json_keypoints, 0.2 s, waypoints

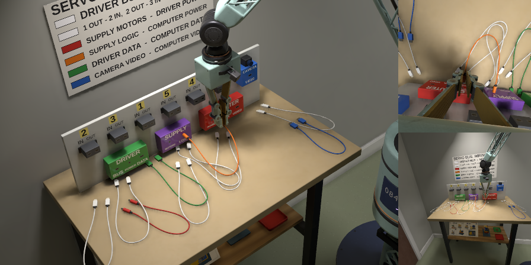R 496 -459 92, -1 -1 -100, 100 0 -1, 9. Base. Camera 1314 684 1198, -41 -65 -64, -81 59 -8
{"arm": {"points": [496.7, -458.0, 212.4, 481.2, -459.1, 92.5, 510.6, -459.2, 92.3]}, "base": [0.0, 0.0, 0.000]}

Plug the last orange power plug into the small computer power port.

{"arm": {"points": [496.6, -469.2, 198.4, 486.8, -472.1, 78.4, 506.8, -472.1, 78.5]}, "base": [0.0, -0.2, -0.001]}
